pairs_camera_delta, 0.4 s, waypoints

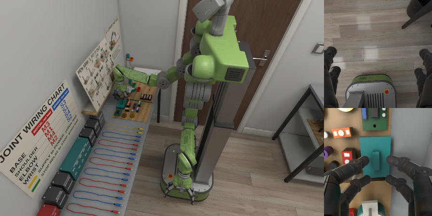R -318 -78 1494, -11 69 71, -98 -19 3, 25, tips 18 -21 147, 18 21 147, -18 20 146, -18 -20 147. L 92 472 1033, -12 90 42, -97 -20 15, 126, tips 18 74 147, 18 -74 147, -18 -74 147, -18 74 147. Base. Camera 1082, 4 -71 -71

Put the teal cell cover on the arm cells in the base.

R: position x=-1 y=+25 z=+27 rotation rx=-0.6 ry=+3.0 rz=-2.5 grip=+1 thumb thumb_x=+0 thumb_y=+2 thumb_z=+0 index index_x=+0 index_y=-2 index_z=+0 middle middle_x=+0 middle_y=-1 middle_z=+1 ring ring_x=+0 ring_y=+2 ring_z=+0 | L: position x=+0 y=+0 z=+0 | base forward=+0 left=+0 turn_left=+0.0
